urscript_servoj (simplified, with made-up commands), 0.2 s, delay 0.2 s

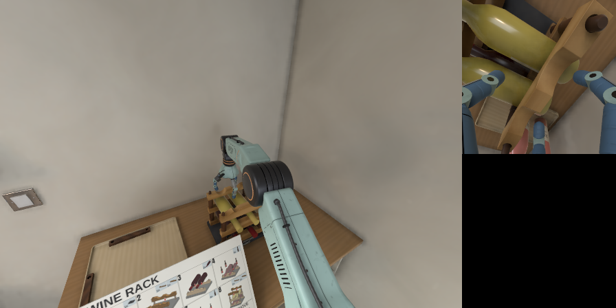R joints 12 50 48 2 76 -12, 663 -128 212, 4 2 -100, 100 1 4, 100, tips 0 -58 147, 50 29 147, -50 29 147. Torso joints 320. Base. Camera 50 168 743, 80 -41 -44, -45 -89 0
servoj([0.2012, 0.8753, 0.8340, 0.0391, 1.3239, -0.2167])
rq_move(75)
set_thumb([0.000, -0.058, 0.147])
set_index([0.050, 0.029, 0.147])
set_middle([-0.050, 0.029, 0.147])
set_torso([0.320])
set_base([0.000, 0.000, 0.0000])

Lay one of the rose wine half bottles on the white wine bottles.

servoj([0.2013, 0.8713, 0.8210, 0.0389, 1.3406, -0.2162])
rq_move(68)
set_thumb([0.000, -0.060, 0.146])
set_index([0.052, 0.031, 0.147])
set_middle([-0.053, 0.030, 0.146])
